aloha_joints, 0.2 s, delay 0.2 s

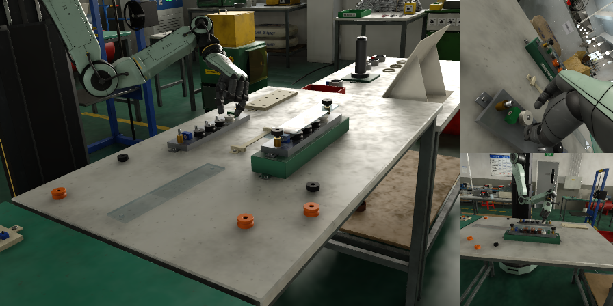R joints -65 8 105 -44 -103 42, 392 337 52, 6 -32 -94, 100 6 4, 23, tips 19 26 149, 20 86 150, 8 52 87, -13 50 77. Torso joints 655. Base. Camera 1269 -639 435, -63 69 -37, 76 65 -6
[-1.140, 0.144, 1.827, -0.773, -1.797, 0.728, 0.20, 0.019, 0.026, 0.149, 0.020, 0.086, 0.150, 0.008, 0.052, 0.087, -0.013, 0.050, 0.077, 0.655, 0.000, 0.000, 0.000]

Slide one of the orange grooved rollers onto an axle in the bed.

[-1.138, 0.145, 1.832, -0.774, -1.801, 0.721, 0.21, 0.019, 0.026, 0.149, 0.020, 0.087, 0.150, 0.007, 0.053, 0.089, -0.013, 0.048, 0.079, 0.655, 0.000, 0.000, 0.000]
